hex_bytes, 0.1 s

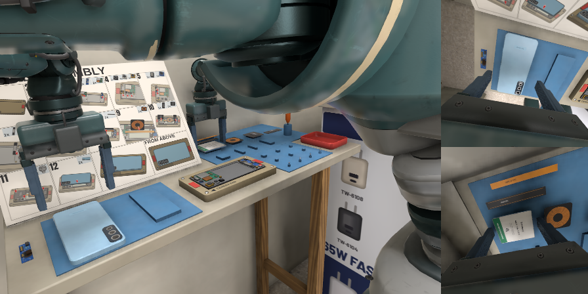R -50 248 809, 0 100 0, 81 0 59, 90. L -244 197 414, 0 100 0, 80 0 61, 92. Base. Camera 271, -2 31 95, 100 6 0

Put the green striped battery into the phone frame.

7F480281280080D80E2E08008008008008008002AF800800800
